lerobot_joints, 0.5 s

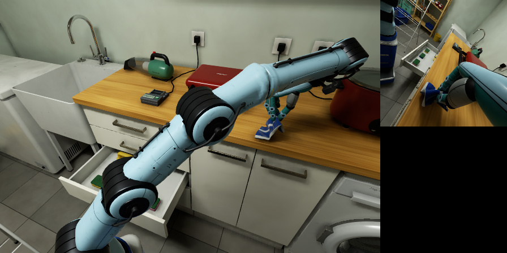R joints 88 42 2 43 32 114 -122, 363 -704 580, 3 -3 -100, 75 66 0, 0, tips 18 45 149, 26 62 150, 5 62 149, -15 57 144, -33 60 130. Camera -63 -197 1000, 73 -29 -62, -38 -92 -2
{"j1.pos": 88.1, "j2.pos": 41.9, "j3.pos": 1.8, "j4.pos": 43.1, "j5.pos": 32.2, "j6.pos": 113.6, "j7.pos": -122.5, "grip.pos": 0, "thumb_x.pos": 18.0, "thumb_y.pos": 45.1, "thumb_z.pos": 148.9, "index_x.pos": 25.9, "index_y.pos": 62.0, "index_z.pos": 150.0, "middle_x.pos": 4.8, "middle_y.pos": 62.4, "middle_z.pos": 149.4, "ring_x.pos": -15.0, "ring_y.pos": 57.4, "ring_z.pos": 144.2, "little_x.pos": -32.8, "little_y.pos": 59.5, "little_z.pos": 130.2}

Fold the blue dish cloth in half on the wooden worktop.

{"j1.pos": 85.5, "j2.pos": 36.2, "j3.pos": 1.5, "j4.pos": 46.3, "j5.pos": 36.2, "j6.pos": 109.1, "j7.pos": -114.6, "grip.pos": 0, "thumb_x.pos": 19.2, "thumb_y.pos": 65.5, "thumb_z.pos": 141.9, "index_x.pos": 24.4, "index_y.pos": 51.4, "index_z.pos": 145.6, "middle_x.pos": 4.9, "middle_y.pos": 57.6, "middle_z.pos": 146.5, "ring_x.pos": -15.0, "ring_y.pos": 57.8, "ring_z.pos": 144.2, "little_x.pos": -32.8, "little_y.pos": 60.0, "little_z.pos": 130.1}
